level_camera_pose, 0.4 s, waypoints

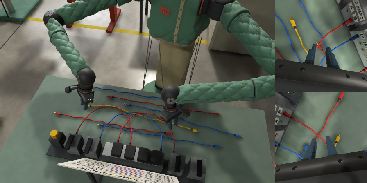R -289 1015 679, -22 97 -14, -53 1 85, 27. L 181 1016 561, 15 97 -21, -81 0 -59, 27. Base. Camera 1991, 0 79 61, 100 0 0
R428754420478597486447501585027 L545754390515597479419500441027 B500500500

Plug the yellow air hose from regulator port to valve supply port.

R432761437474597499495500600027 L574761398523597489457500410027
